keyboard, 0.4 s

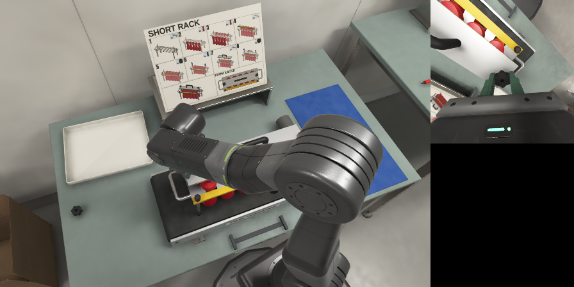R -60 790 375, 0 100 1, -44 0 -90, 30. Base. Camera 1082, 1 87 50, 100 -1 0

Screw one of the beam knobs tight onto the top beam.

> s1 e16 x30
